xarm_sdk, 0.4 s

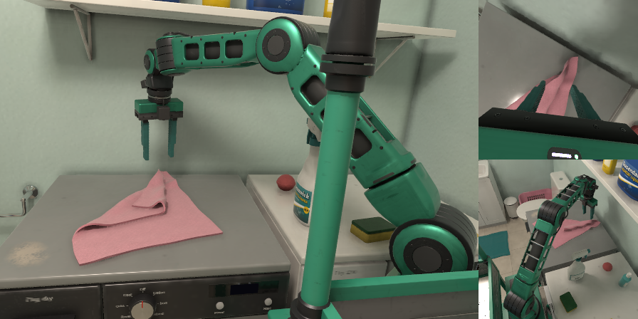R 844 422 961, 14 1 -99, 34 -94 4, 66. Camera -219 408 1266, 94 -21 -28, -20 -98 7
arm.set_servo_cartesian([843.6, 421.5, 961.3, 177.9, -7.5, 19.9])
arm.set_gripper_position(437)

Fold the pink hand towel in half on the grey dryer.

arm.set_servo_cartesian([821.3, 430.3, 963.8, 177.2, -5.5, 35.5])
arm.set_gripper_position(470)
